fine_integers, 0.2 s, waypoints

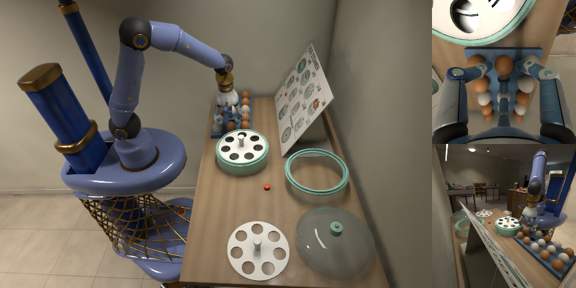R 408 198 79, 0 0 -100, -90 44 0, 45, tips 0 -31 146, 27 15 146, -26 15 146. Base. Camera 582 -702 780, -20 71 -67, 98 15 -13
40801,19807,7901,16602,-26670,-24,4537,0,-3104,14640,2682,1526,14644,-2618,1495,14649,0,0,0

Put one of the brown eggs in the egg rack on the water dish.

40936,19896,5359,16608,-26672,-14,4529,0,-3048,14641,2649,1586,14668,-2559,1499,14580,1,0,0
